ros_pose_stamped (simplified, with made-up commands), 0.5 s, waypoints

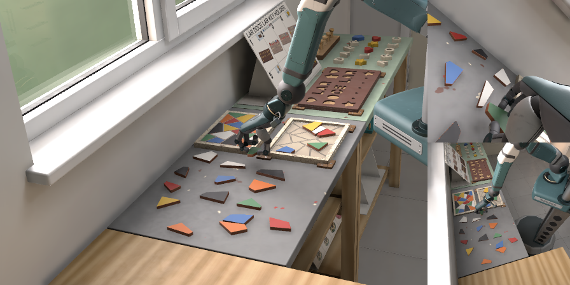R 454 378 33, -2 3 -100, 77 64 0, 14, tips 17 27 107, 18 66 108, 6 44 66. Base. Camera -1030 974 866, 85 -28 -44, -34 -94 -8
pose: {position: {x: 0.4537, y: 0.3775, z: 0.0330}, orientation: {x: -0.427, y: -0.904, z: -0.009, w: 0.014}}
gripper: {position: 0.0137}
thumb: {thumb_x: 0.0173, thumb_y: 0.0265, thumb_z: 0.1066}
index: {index_x: 0.0176, index_y: 0.0659, index_z: 0.1077}
middle: {middle_x: 0.0064, middle_y: 0.0445, middle_z: 0.0660}
base: {forward: 0.0000, left: 0.0000, turn_left: 0.000}

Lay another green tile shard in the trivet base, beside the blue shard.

pose: {position: {x: 0.4785, y: 0.3167, z: 0.0316}, orientation: {x: -0.476, y: -0.879, z: -0.007, w: 0.014}}
gripper: {position: 0.0100}
thumb: {thumb_x: 0.0172, thumb_y: 0.0286, thumb_z: 0.1057}
index: {index_x: 0.0174, index_y: 0.0627, index_z: 0.1066}
middle: {middle_x: 0.0065, middle_y: 0.0445, middle_z: 0.0658}
base: {forward: 0.0001, left: 0.0000, turn_left: 0.000}
